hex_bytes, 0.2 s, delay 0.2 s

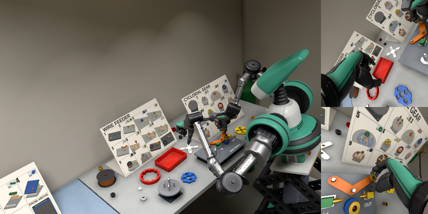R 243 1092 1646, -1 100 -1, -27 1 96, 18, tips 14 30 124, 24 63 125, 6 63 125, -10 43 56, -22 42 51. L 18 963 1413, -16 98 6, 25 10 -96, 33, tips 15 -14 124, 15 -79 126, 7 -44 74, -10 -41 66, -21 -39 59. Base. Camera 1169, -6 48 88, 99 12 0

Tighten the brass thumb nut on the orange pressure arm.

8067FD8018057F828CBE27FD7F1801801820801800810801800800800800800800800800800800800800A73800800800800800800800800800800800800800800800800800800
